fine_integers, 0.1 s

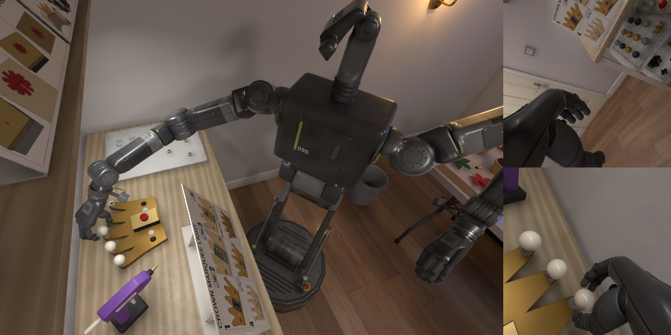R 534 -533 62, 0 -1 -100, 100 0 0, 39, tips 15 20 125, 24 73 125, 6 74 125, -10 39 65, -21 39 59. L 113 434 162, 36 27 -89, -77 63 -11, 60, tips 15 -9 124, 21 -84 125, 4 -84 125, -12 -85 122, -27 -84 111. Base. Camera 632 90 896, -58 -31 -75, -53 85 5
53395,-53287,6234,22167,22225,-129,3863,1528,1992,12478,2360,7338,12543,631,7371,12490,-975,3942,6486,-2119,3869,5866,11329,43384,16226,-11802,24099,1256,6006,1535,-930,12436,2098,-8447,12544,413,-8424,12513,-1241,-8513,12160,-2662,-8356,11069,0,0,0

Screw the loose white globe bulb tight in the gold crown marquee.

53410,-53276,6260,18192,25673,-38,3824,1541,1955,12478,2360,7334,12543,632,7365,12486,-975,4044,6579,-2083,3876,5879,11311,43397,16212,-11812,24112,1246,6003,1545,-901,12437,2096,-8412,12555,409,-8404,12485,-1244,-8581,12159,-2751,-8684,10918,8,11,-3
